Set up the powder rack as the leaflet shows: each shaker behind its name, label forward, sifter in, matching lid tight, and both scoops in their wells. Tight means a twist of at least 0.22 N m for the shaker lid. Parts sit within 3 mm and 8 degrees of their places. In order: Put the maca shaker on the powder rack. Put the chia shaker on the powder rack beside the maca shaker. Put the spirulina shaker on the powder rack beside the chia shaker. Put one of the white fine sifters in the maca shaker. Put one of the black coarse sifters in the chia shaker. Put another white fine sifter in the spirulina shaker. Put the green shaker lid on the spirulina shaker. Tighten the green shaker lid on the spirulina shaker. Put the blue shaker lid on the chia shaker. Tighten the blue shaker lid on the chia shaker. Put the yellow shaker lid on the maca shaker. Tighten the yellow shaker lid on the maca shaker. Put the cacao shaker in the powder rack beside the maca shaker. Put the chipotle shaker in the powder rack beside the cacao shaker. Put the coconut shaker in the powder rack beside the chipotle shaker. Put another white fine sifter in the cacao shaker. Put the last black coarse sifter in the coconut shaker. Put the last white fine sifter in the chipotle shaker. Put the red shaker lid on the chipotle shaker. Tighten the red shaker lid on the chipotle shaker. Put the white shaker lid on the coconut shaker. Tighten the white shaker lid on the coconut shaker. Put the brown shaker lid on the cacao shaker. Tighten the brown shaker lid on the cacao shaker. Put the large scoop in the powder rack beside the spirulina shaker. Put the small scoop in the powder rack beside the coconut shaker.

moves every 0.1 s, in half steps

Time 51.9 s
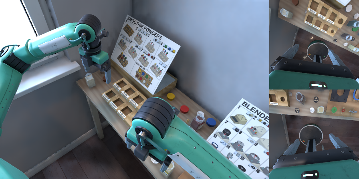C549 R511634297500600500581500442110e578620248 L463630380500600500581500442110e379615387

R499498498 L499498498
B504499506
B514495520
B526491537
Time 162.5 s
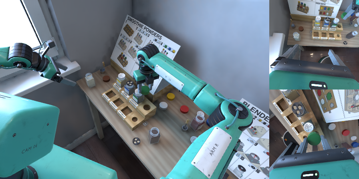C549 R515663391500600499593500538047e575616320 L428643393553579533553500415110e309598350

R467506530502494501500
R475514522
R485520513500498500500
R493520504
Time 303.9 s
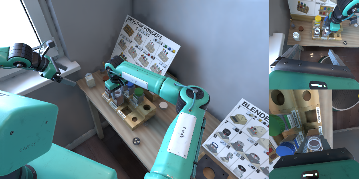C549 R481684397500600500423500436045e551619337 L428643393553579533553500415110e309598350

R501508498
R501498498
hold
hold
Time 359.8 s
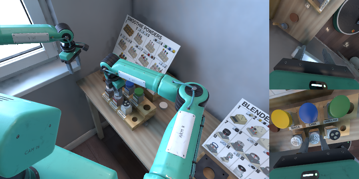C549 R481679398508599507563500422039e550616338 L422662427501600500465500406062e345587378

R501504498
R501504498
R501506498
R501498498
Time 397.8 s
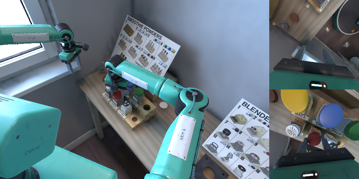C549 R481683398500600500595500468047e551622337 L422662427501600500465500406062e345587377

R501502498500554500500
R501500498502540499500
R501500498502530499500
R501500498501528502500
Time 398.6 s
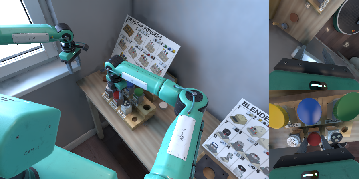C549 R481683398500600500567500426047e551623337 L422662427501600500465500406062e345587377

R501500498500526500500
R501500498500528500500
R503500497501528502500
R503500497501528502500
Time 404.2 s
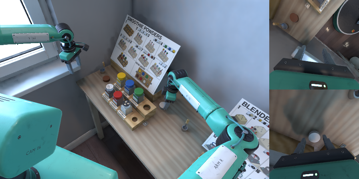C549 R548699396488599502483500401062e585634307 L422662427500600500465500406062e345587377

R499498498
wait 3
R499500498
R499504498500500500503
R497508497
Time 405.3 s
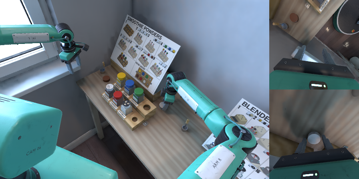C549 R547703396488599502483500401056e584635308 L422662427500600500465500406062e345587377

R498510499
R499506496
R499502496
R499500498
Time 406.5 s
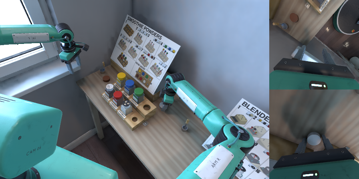C549 R546706396488599502483500401056e583636308 L422662427500600500465500406062e345587377

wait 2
R501498498502500499497
hold
R499498498500500500497
hold
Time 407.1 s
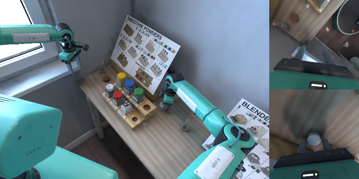C549 R546705396488599502483500401050e583636308 L422662427500600500465500406062e345587377

R499498498500500500497
hold
R501498498500500500497
hold
R499498498500500500497
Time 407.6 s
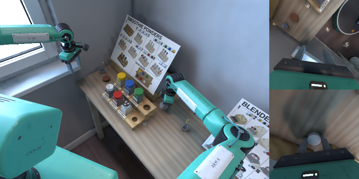C549 R546706396488599502483500401047e583636308 L422662427500600500465500406062e345587377

hold
hold
R501492496
R505482495
R508470491
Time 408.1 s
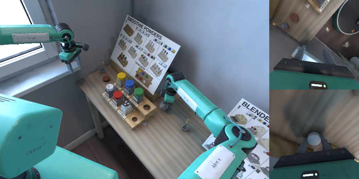C549 R546704396488599502483500401047e584635308 L422662427500600500465500406062e345587377

R509460489
R510446483500496500500
R510432478500490500500
R506422471500484500500
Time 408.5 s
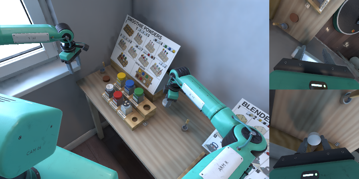C549 R549690392488599502488500401047e587630305 L422662427500600500465500406062e345587377

R502418462501480502500
R491422461500474500500
R484426465500468500500
R476442474498466501500
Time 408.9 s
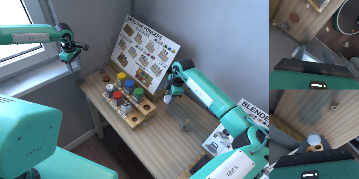C549 R547676386488599500506501400047e591623300 L422662427500600500465500406062e345587377

R471456477498466501500
R468468482500466500500
R466472485500464500500
R466474483498466501500
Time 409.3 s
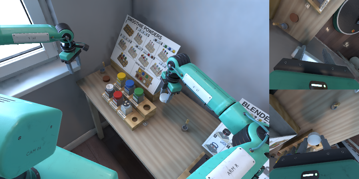C549 R539667381489599496536500407047e591620302 L422662427500600500465500406062e345587377

R464476483500466500500
R466478485500466500500e490486515
R466478485500466500500
R465480485500466500500
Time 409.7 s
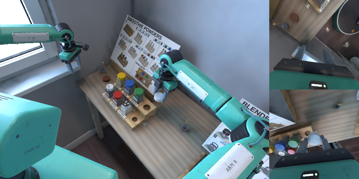C549 R531662378490599493559500419047e589617304 L422662427501600500465500406062e345586378

R463484488500464500500
R465488493500466500500
R466492497500466500500
R465494500500466500500
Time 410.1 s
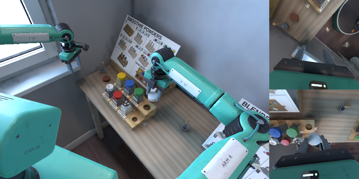C549 R523660377493599491578500438047e586616309 L422662427500600500465500406062e345586378

R465496500500466500500
R465496500500466500500
R465498502500466500500
R466500504500466500500
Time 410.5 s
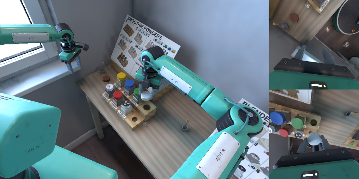C549 R516660378495599489592500460047e581616314 L422662427500600500465500406062e345586378

R466500504500466500500
R464500504500466500500
R464500504500466500500
R466500504500466500500
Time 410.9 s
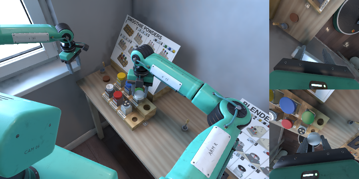C549 R507661380498599488599500486047e575616320 L422662427500600500465500406062e345586378

R465500502500466500500
R464500504500466500500
R464500506500466500500
R466500504502468501500
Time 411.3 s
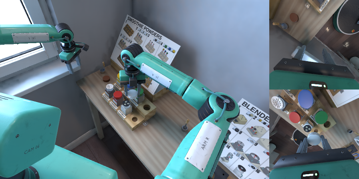C549 R499661381502599488599500512047e569615326 L422662427501600500465500406062e345586378

R470502502502470501500
R475512501500470500500
R479522500500474500500
R485532498500478500500
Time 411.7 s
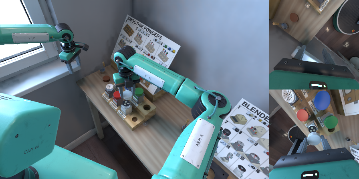C549 R494664382504599489595500531047e564617329 L422662427501600500465500406062e345586378

R491540498500480500500
R497542497500486500500
R499536496502490499500
R499530498502494499500
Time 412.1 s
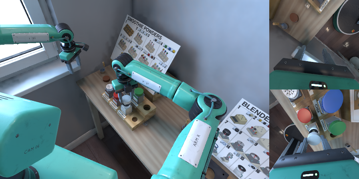C549 R493673382506599489591499542047e563621330 L422662427501600500465500406062e345586378

R499524498501496502500
R502516499501496502500
R502510499
hold
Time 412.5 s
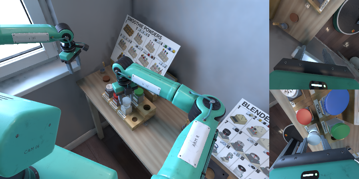C549 R493677382505599489590500544047e563623330 L422662427501600500465500406062e345586378

hold
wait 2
R501500498
R501504498
R501504498
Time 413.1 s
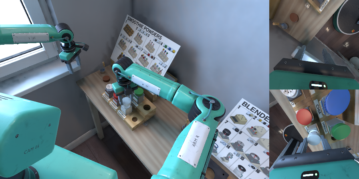C549 R493678382505599490590500544047e563624330 L422662427501600500465500406062e345586378

R501504498
R501504498
R501504498
R501504498
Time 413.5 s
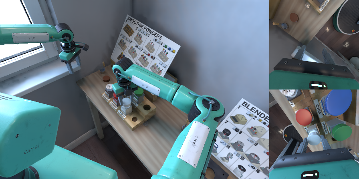C549 R493679382505599490590500544047e563624330 L422662427501600500465500406062e345586378

R501504498
R501498498
hold
hold
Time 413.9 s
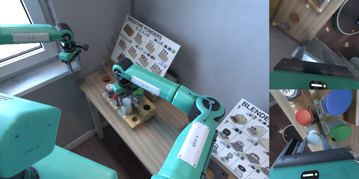C549 R493679383505599489590500544047e563624330 L422663427501600500465500406062e345586378

hold
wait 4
R499498498
hold
R499500498
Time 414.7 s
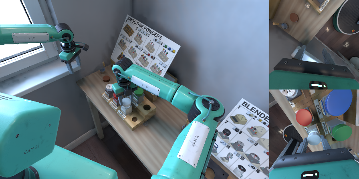C549 R493679383505599490590500544047e563624330 L422662427501600500465500406062e345586378

R501502498
R501504498
R501504498
R501504498
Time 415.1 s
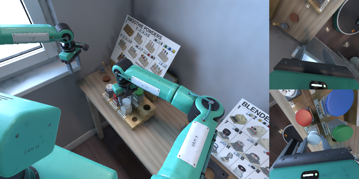C549 R493680383505599489590500544047e562625330 L422662427501600500465500406062e345586378

R501504498
R499504498
R499504498
R501502498
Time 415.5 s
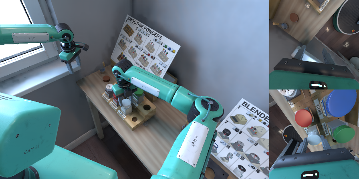C549 R492681383505599489590500544047e562625330 L422662427501600500465500406062e345586378

R501498498
hold
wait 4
R501498496500500500510
hold
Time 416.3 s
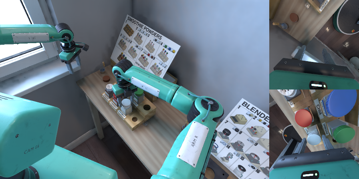C549 R492681383505599489590500544057e562625330 L422662427501600500465500406062e345586378

hold
hold
R501498498502498501500
R500498500507496502500
R500498500512492505500
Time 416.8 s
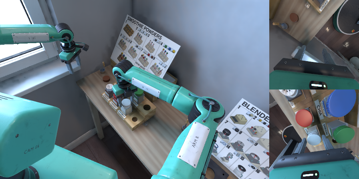C549 R492681383505600492589500546057e563625329 L422662427501600500465500406062e345586378

R499498498512492507500
R501498498510494507500
R501498498507496504500
hold
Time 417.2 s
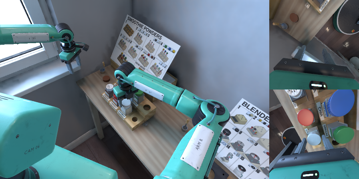C549 R492681383500600499587500550057e566626327 L422662427501600500465500406062e345586378

hold
R500500500500500500497
hold
R501498498501500502497
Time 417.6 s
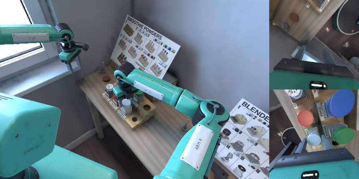C549 R492681383501600500587500550051e566626327 L422662427501600500465500406062e345586378

hold
R501498496500500500497
hold
R501498498502500499497
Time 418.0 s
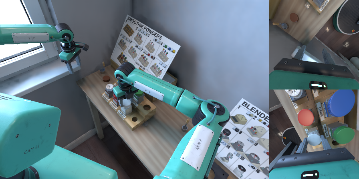C549 R492681383500600500587500550047e567626327 L422662427501600500465500406062e345586378

hold
R501498498500500500497
hold
hold
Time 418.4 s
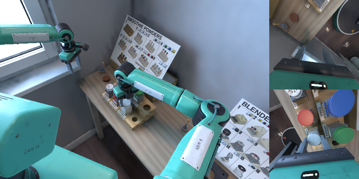C549 R492681383500600500587500550047e567626327 L422662427501600500465500406062e345586378

R501500498500508500500
R501500498500522500500
R502502499500546500500
R500502500500572500500
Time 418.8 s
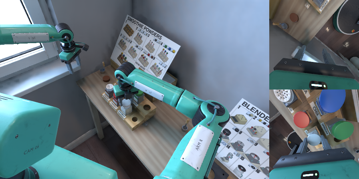C549 R492681383500600500597500526047e567627327 L422662427501600500465500406062e345586378

R499502498502586499500
R501502498502590499500
R501502498500592500500
R501502498500592500500
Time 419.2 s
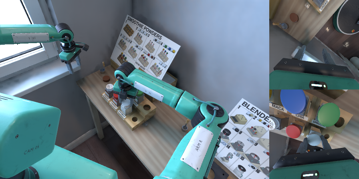C549 R492681383500600500591500459047e566629326 L422662427501600500465500406062e345586378

R501500498500594500500
R501502498500592500500
R501502498500592500500
R499500498500592500500
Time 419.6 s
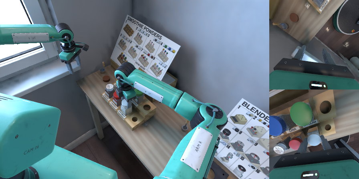C549 R493682383500600500543500409047e566631326 L422662427501600500465500406062e345586378

R499500498500590500500
R501502498502590499500
R501502498502592499500
R501500498501590502500
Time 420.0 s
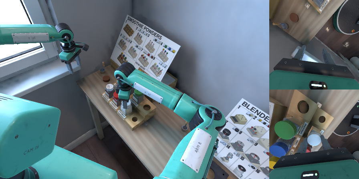C549 R493682383500600500475500403047e566633326 L422662427501600500465500406062e345586378

R499500498501590502500
R499502498500592500500
R499500498500590500500
R499500498502590499500
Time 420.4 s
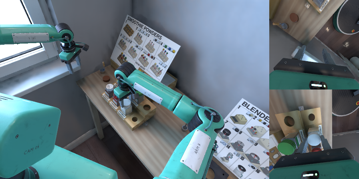C549 R493682383500600500418500442047e565636326 L422662427501600500465500406062e345586378

R501502498502590499500
R501502498501590502500
R501500498501592502500
R499500498500592500500
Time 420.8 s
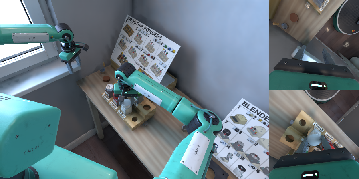C549 R493682383500600500400500508047e565639325 L422662427501600500465500406062e345586378

R499502498500590500500
R499500498500592500500
R499500498501590502500
R501502498501590502500
